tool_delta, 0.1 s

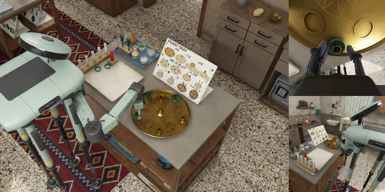R -35 1533 1100, 0 100 0, 32 0 -95, 60. Base. Camera 2377, 0 78 63, 100 -1 0

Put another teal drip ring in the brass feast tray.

R498490472500500499500 B500500500
